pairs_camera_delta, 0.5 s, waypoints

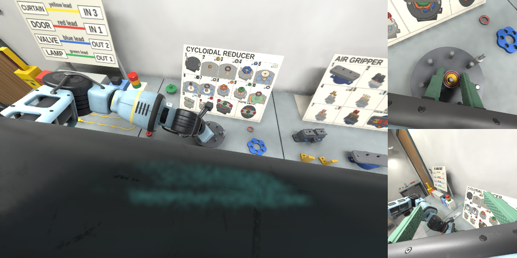R 312 -134 174, -72 -51 46, 69 -54 48, 110. L 75 10 605, 50 15 85, 55 70 -45, 30. Base. Camera 1429, 0 -54 -84

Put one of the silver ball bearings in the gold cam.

R: position x=+0 y=+0 z=+0 rotation rx=+0.1 ry=+0.1 rz=+0.0 | L: position x=-1 y=+1 z=+1 grip=+15
